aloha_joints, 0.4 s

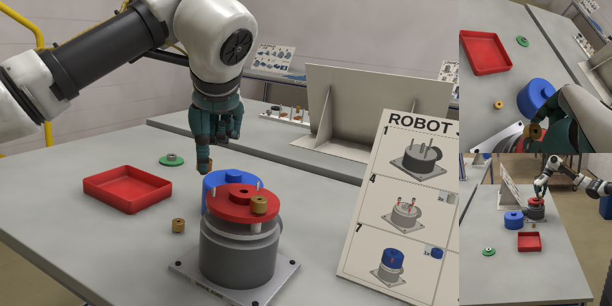R joints 47 56 69 73 -96 -47, 493 -561 182, 0 -1 -100, 81 58 0, 9, tips 14 30 124, 15 63 125, 6 45 62, -10 42 56, -22 41 51. Torso joints 335. Base. Camera 79 -900 387, 77 54 -33, 60 -80 8
[0.812, 0.984, 1.200, 1.282, -1.677, -0.812, 0.09, 0.014, 0.030, 0.124, 0.015, 0.063, 0.125, 0.006, 0.045, 0.062, -0.010, 0.042, 0.056, -0.022, 0.041, 0.051, 0.335, 0.000, 0.000, 0.000]

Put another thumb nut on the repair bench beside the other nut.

[0.499, 1.117, 1.551, 1.325, -1.406, -0.344, 0.00, 0.015, 0.043, 0.120, 0.017, 0.052, 0.122, 0.006, 0.045, 0.062, -0.011, 0.042, 0.056, -0.021, 0.041, 0.051, 0.335, 0.000, 0.000, 0.000]
